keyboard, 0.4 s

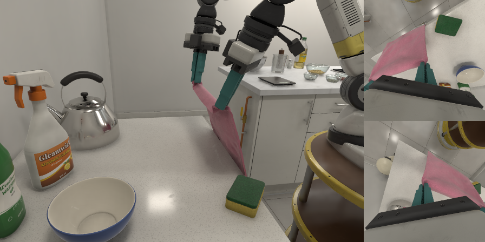R 52 173 796, -11 98 -15, 77 -1 -64, 4. L 99 171 537, -30 93 19, -51 1 -86, 4. Camera 1278, 1 38 93, 100 -3 0

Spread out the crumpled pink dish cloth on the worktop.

R> a68 f50 s12 e11 x4 L> a66 f50 s12 q11
